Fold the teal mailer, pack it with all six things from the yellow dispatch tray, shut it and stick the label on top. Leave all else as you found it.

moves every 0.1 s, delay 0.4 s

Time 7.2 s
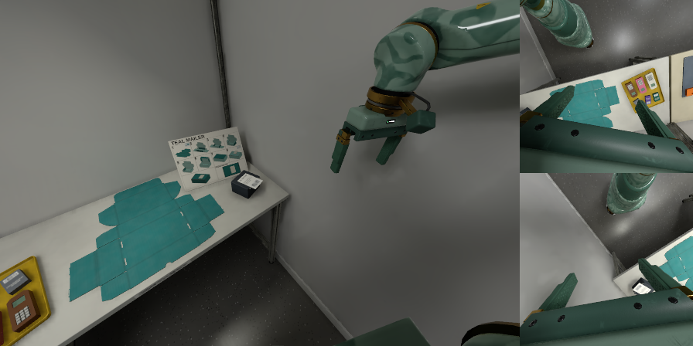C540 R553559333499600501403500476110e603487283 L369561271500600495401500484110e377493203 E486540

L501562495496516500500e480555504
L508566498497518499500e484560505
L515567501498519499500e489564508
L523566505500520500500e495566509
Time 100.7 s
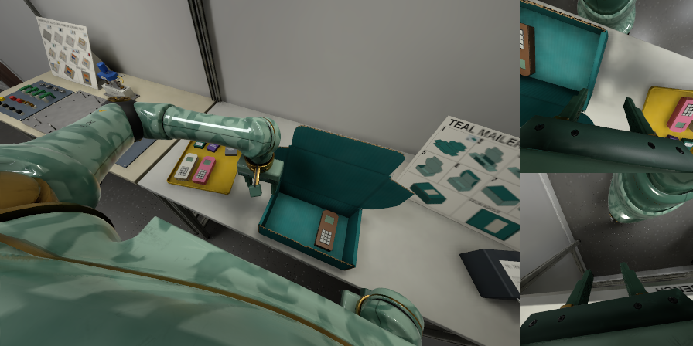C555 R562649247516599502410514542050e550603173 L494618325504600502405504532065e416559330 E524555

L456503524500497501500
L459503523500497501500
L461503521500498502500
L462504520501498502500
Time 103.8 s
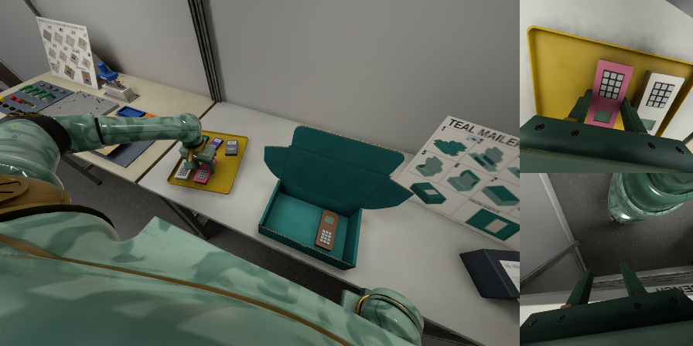C555 R562649247517599502410514542050e550603173 L445643357501600500403500524049e392558316 E524555

L500481500
L501462498
L506457494
L512461488499501501500
L522469479498502502500
L532477471497502502500
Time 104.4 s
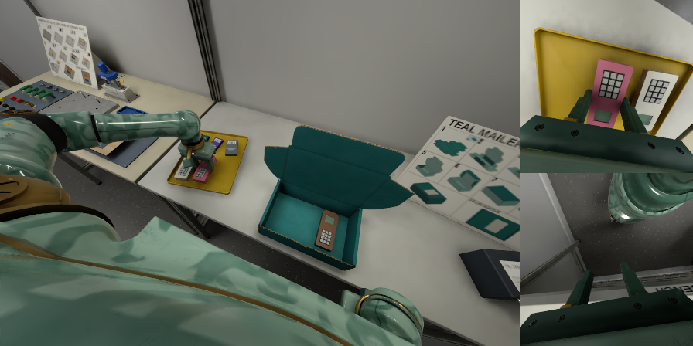C555 R562649247517599502410514542050e550603173 L445635356501600501403500523049e390554315 E524555

L540482466497503502500
L545485464498503502500
L550488463499502501500
L555490462499502500500
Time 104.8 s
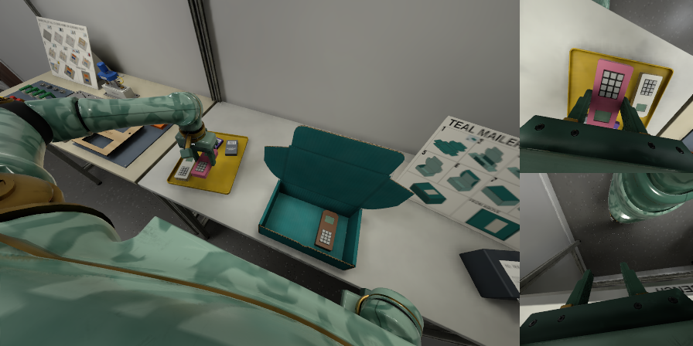C555 R562649247517599502410514542050e550603173 L454621348499600499403499525049e391551317 E524555

L555492463499502500500
L554493465499502500500
L552493467499502500500
L551494469500503499500
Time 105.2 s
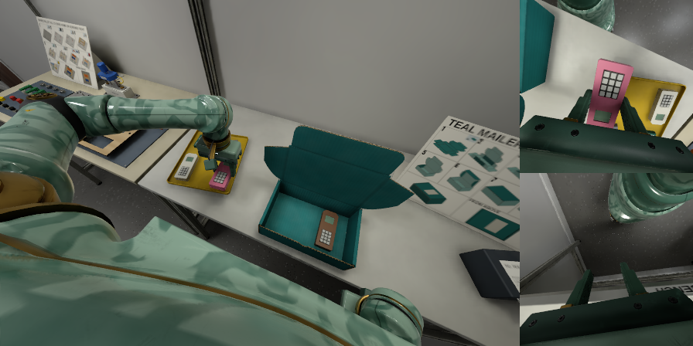C555 R562649247517599502410514542050e550603173 L476616332497600498404497529049e406555327 E524555

L552496473500503499500
L552497475500503498500
L553498479501503498500e555505498
L551501482501504498500
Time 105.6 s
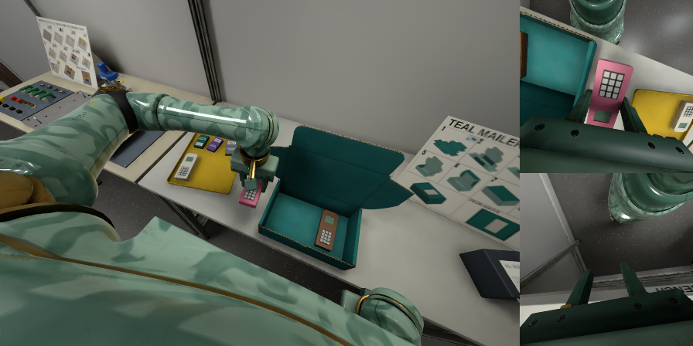C555 R562649247517599502410514542050e550603173 L500613317496600498405497532049e431556335 E524555

L548503484501504497500
L543507487502503497500
L529519492501502498500
L515531497e508527486
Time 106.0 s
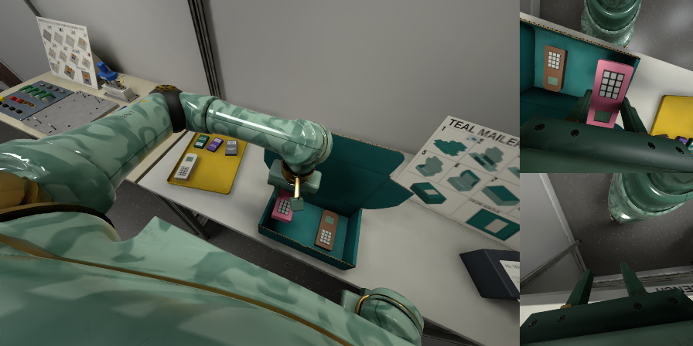C555 R562649247517599502410514542050e550603173 L522612307497600499407498537049e456557335 E524555

L505538500
L501541501
L499541501
L499537501
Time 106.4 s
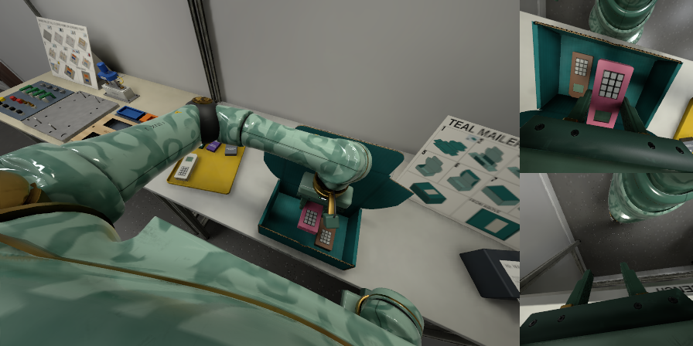C555 R562649247517599502410514542050e550603174 L536621303499600500408499540049e468564329 E524555

L499527501
L499517501
L499508501
hold
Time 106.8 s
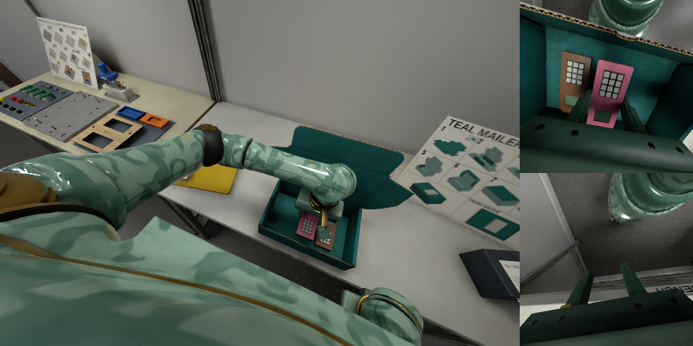C555 R562649247517599502410514542050e550603173 L537638303499600500408499540049e467575324 E524555

hold
L499500500500500500500
hold
L499500500500500500516
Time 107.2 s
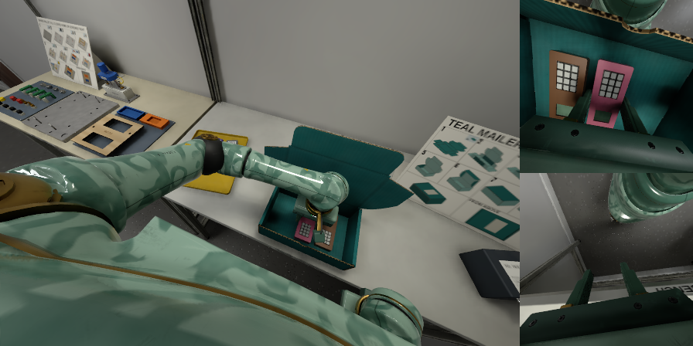C555 R562650247517599502410514542050e550603174 L536643303500600501409500541049e467578322 E524555

L500495500
L500488500
L500475500
L499463499
L498458500
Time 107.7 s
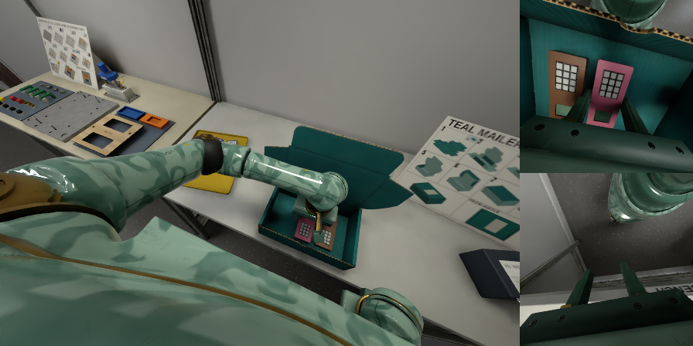C555 R562650247517599502410514542050e550603173 L536643303500600501409500541065e466577322 E524555

L495459502500499500500e499476513
L484465507499497500500e487480514
L471474513499496501500
L459480520499495501500
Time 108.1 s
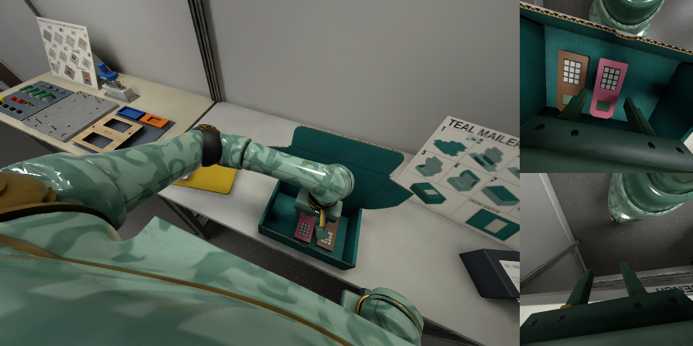C555 R562650247517599502410514542050e550603173 L536630303501600501409500541065e467569327 E524555

L449484524499493500500
L443485528500492500500e437487508
L442485530500492500500e435489501
L445488531500492501500
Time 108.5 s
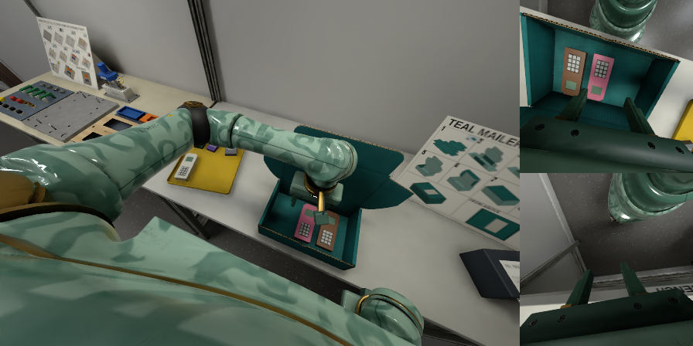C555 R562649247516599502410514542050e550603173 L527616307501600500407501536065e455560334 E524555

L452492531501493501500
L463496531502494501500
L471500531502495501500
L476504534502495501500
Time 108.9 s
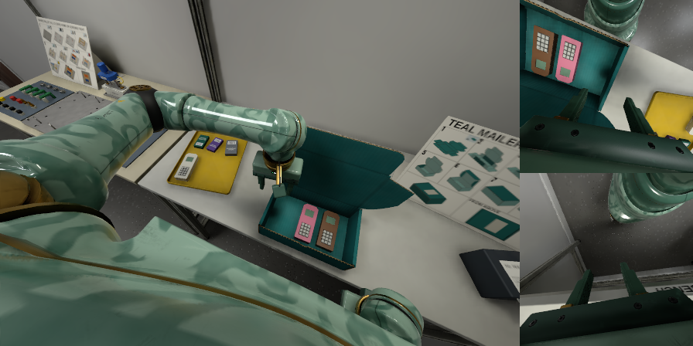C555 R562649247516599502410514542050e550603173 L503610320502600500403502525065e427555335 E524555

L478507538503495500500
L478510543503495500500
L480512546503494500500
L483512544504494500500
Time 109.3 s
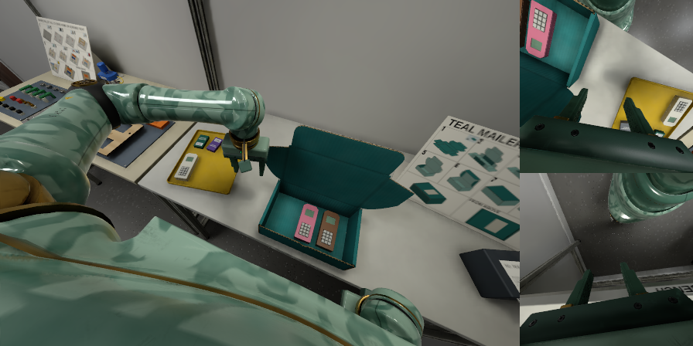C555 R562649247517599502410514542050e550603173 L488609334501600503401501517065e413552331 E524555

L486511540504495500500
L486511538503496500500
L487511537503496500500
L487511538503495500500
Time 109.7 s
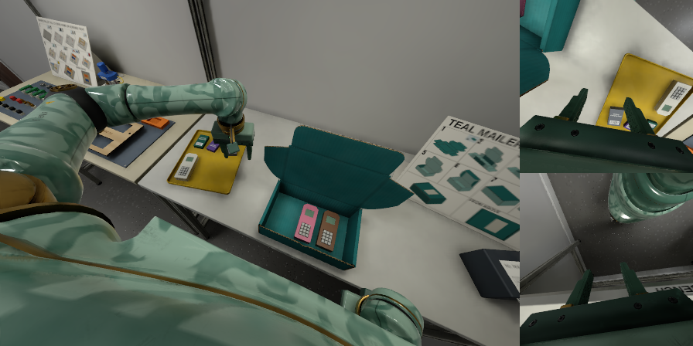C555 R562649247517599502410514542050e550603173 L478614353501600506400500508065e408554329 E524555

L488511535503495500500
L493506521
L498501507
hold
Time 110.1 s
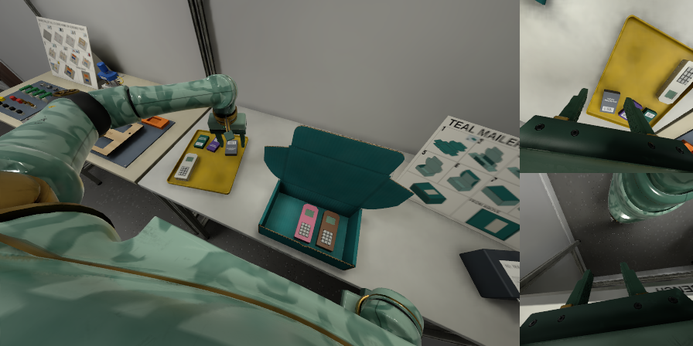C555 R562649247517599502410514542050e550603173 L472619371500599510400500501065e410556329 E524555

hold
L498512510501501500503
L497523519
L497527520500501499500
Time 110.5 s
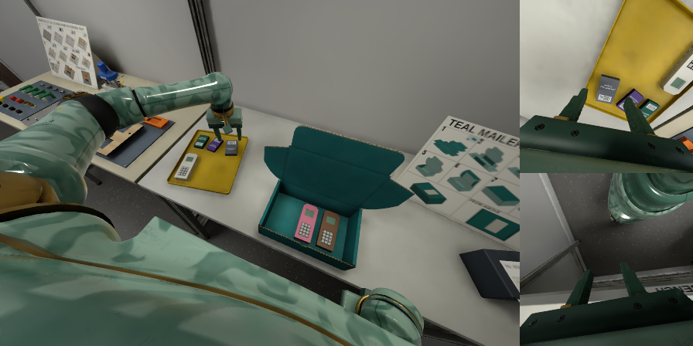C555 R562649247517599502410514542050e550603173 L470621378500599512400500498065e411557329 E524555

L498527516
L498527510
L500527504
L500522501
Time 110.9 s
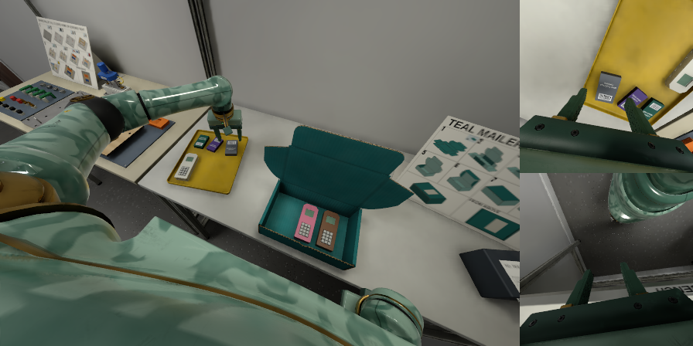C555 R562649247517599502410514542050e550603173 L469628383500599512400500499068e415560330 E524555

L500514500
L501507499
hold
hold
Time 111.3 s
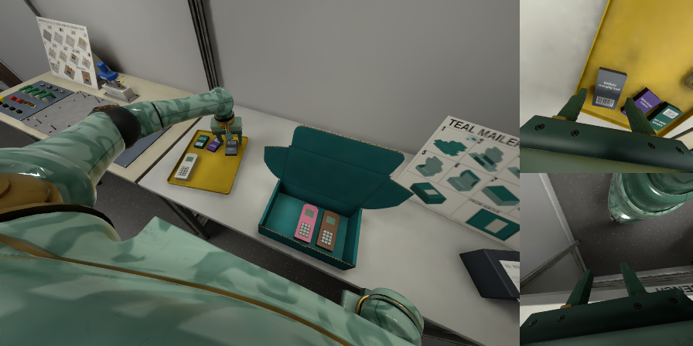C555 R562649247517599502410514542050e550603173 L468640387500599512400501500068e420566329 E524555

hold
L499499500500501500460
L500499500500501500460
L500500500500500500460
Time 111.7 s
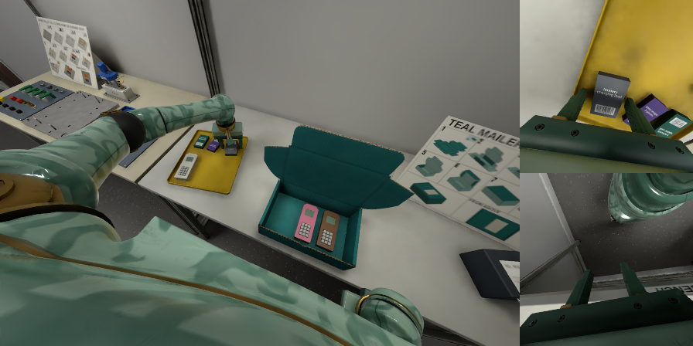C555 R562649247517599502410514542050e550603173 L468642387501599513400501500068e420566329 E524555

L500500500500499500490
L500500500500500500490
L500500500500500500490
hold
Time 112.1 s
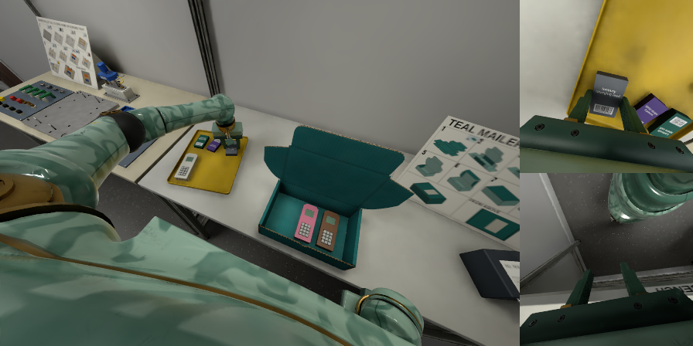C555 R562649247517599502410514542050e550603173 L468642387501599513400501501048e420566329 E524555

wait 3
L500481499
L500463498
L503458492498502501500
L506462484496504501500
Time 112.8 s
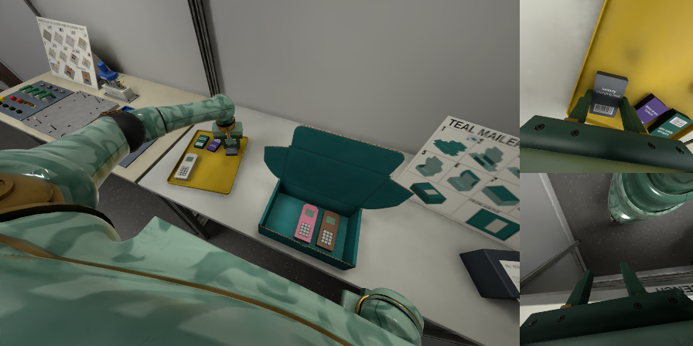C555 R562649247517599502410514542050e550603173 L468642387501599513400501500048e420566329 E524555

L511469471494507502500
L516477457491509502500
L518480447492509502500
L518480442494508502500
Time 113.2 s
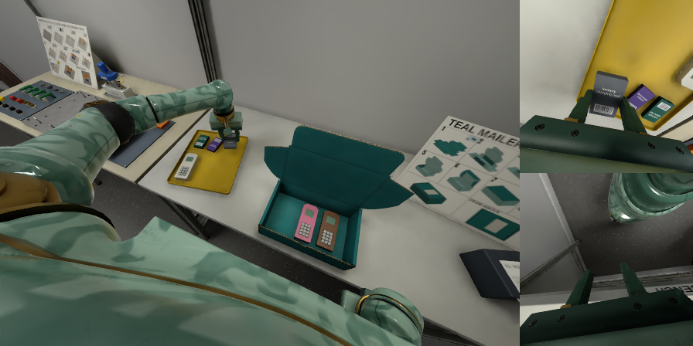C555 R562649247517599502410514542050e550603173 L469626384500599511400500503048e415560330 E524555

L516481439495506502500
L515482440496505501500
L516484444496506501500
L519486448497506501500
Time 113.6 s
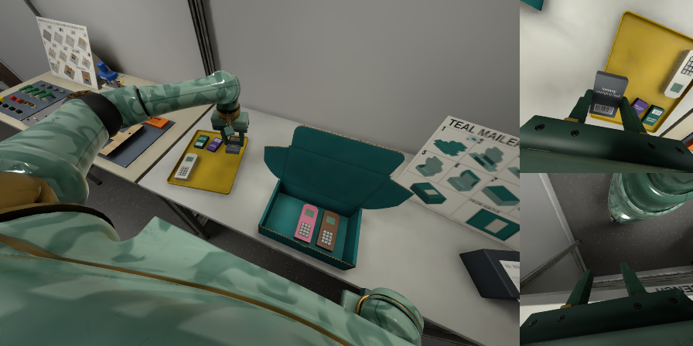C555 R562649247517599502410514542050e550603173 L477616362498600502401498516048e412555330 E524555

L527492452500505500500
L534499457502505498500
L537503462503506498500
L539505465504506497500e542511507
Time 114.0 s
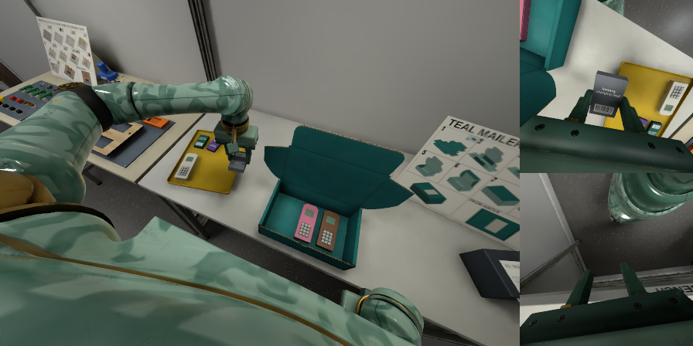C555 R562649247517599502410514542050e550603174 L484609338497600498403497524048e413552332 E524555

L540505467505506497500e546513504
L539506467505506497500
L536507468505505497500
L532511473504504497500
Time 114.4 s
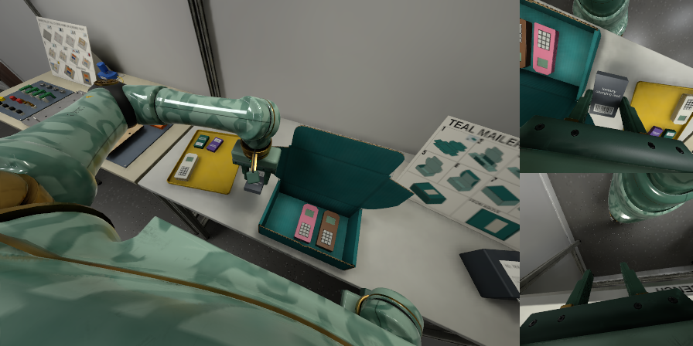C555 R562649247517599502410514542050e550603173 L500610321500600504405499532048e429555336 E524555

L521522483502503498500
L510532491
L503539497500501499500e497532487
L500541500e493532485
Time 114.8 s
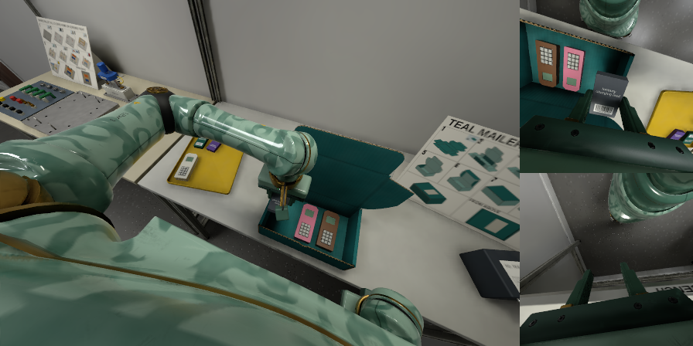C555 R562649247517599502410514542050e550603174 L516614307504599511408499539048e449559335 E524555

L499539501e492527486
L499535501
L498527501
L498517501
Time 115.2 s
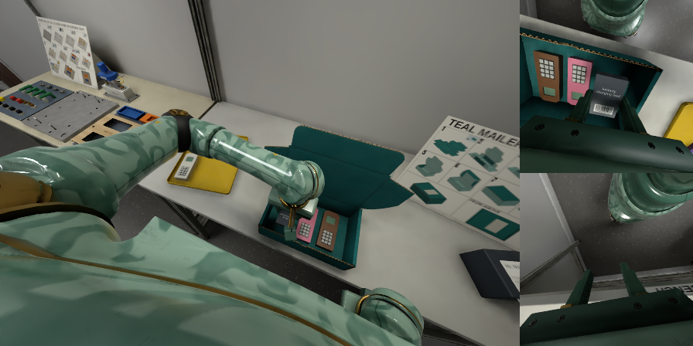C555 R562649247517599502410514542050e550603173 L519630304505599511409500541048e451571330 E524555

L499508501
L499502501
hold
hold
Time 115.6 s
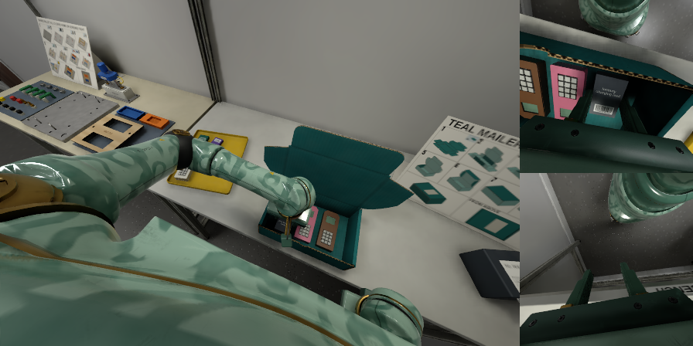C555 R562649247517599502410514542050e550603173 L519642305505599511409500541048e449579326 E524555

R500500500 Le499508495
Le495520486
Le492527479
Le493528475
Le495528473
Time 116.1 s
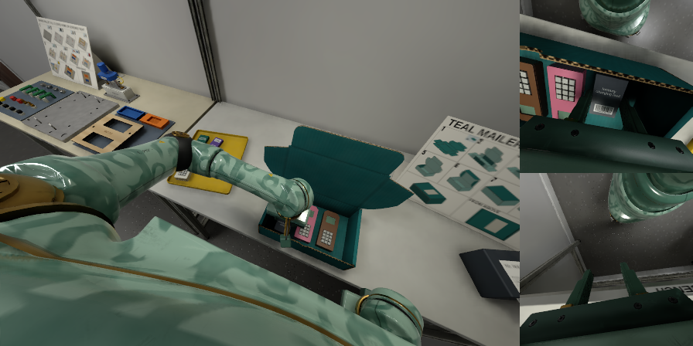C555 R562649247517599502410514542050e550603174 L519642305506599511409501541048e448580325 E524555

Le496527471
L499502500e498525471
Le499515480
hold
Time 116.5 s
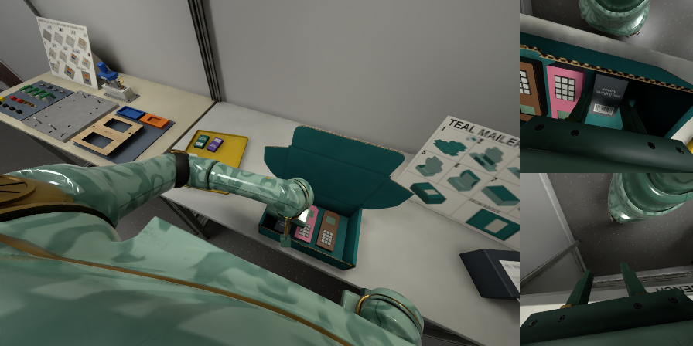C555 R562649247517599502410514542050e550603173 L519642305506599511409501541048e445592315 E524555

hold
hold
L499497501501500501516
L499490501
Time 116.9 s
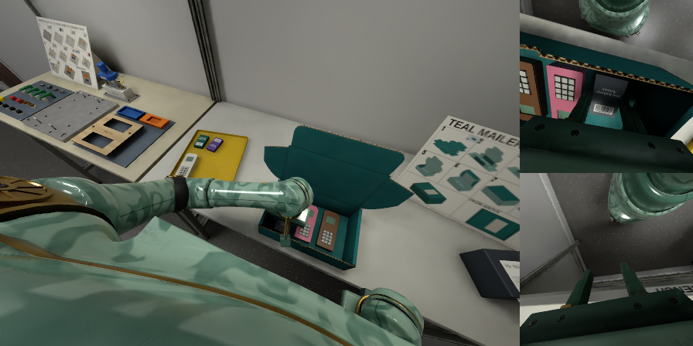C555 R562649247517599502410514542050e550603174 L519642305506599511409501541048e444598307 E524555

L499476500
L499465500
L499460501
L497461502499500501500e506468534
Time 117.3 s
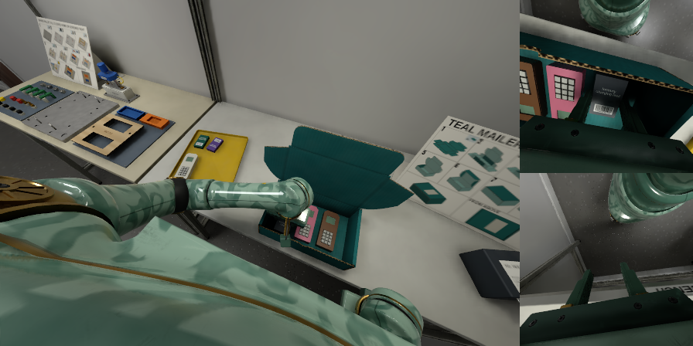C555 R562650247517599502410514542050e550603173 L519641305505599512409500541063e445598307 E524555

L487469508498499501500
L476479516496498502500
L464489524495498503500
L454495531494498503500e453490504
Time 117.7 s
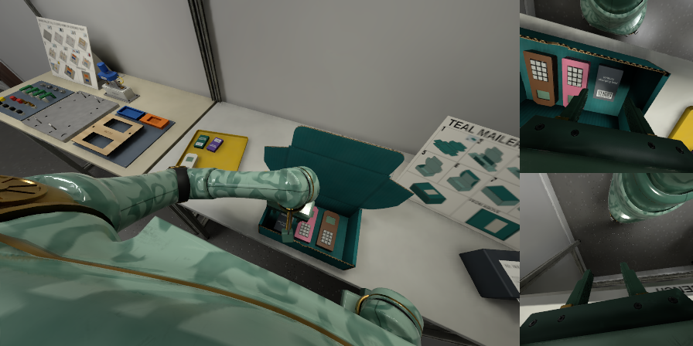C555 R562650247517599502410514542050e550603174 L519626305506599512409500541064e448589318 E524555

L450498532494498503500e449493497
L449501530495497503500e450491493
L448502529497497503500e450490489
L446502528498498502500e452489485
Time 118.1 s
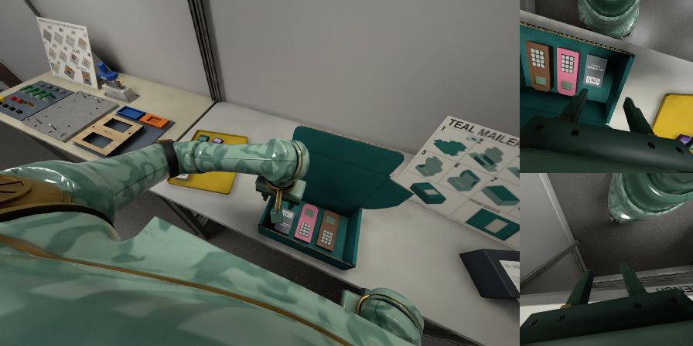C555 R562649247516599502410514542050e550603173 L506618314503600507408500538064e433581324 E524555

L445503528498498502500e454488483
L446504527498498502500e459486482
L445504526498498502500e462484481
L447503525499497501500
